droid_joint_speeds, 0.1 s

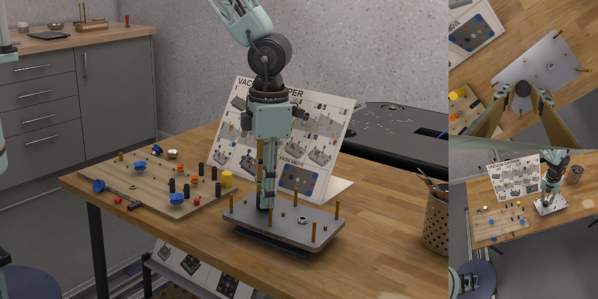R joints -23 64 77 0 39 -26, 884 370 94, 0 0 -100, 76 -65 0, 39. Torso joints 252. Base. Camera 1532 -524 650, -61 70 -37, 75 66 0

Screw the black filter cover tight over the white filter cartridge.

[0.00, 0.00, 0.00, 0.01, 0.00, 1.37, 0.84, 0.000, 0.000, 0.000, 0.00]
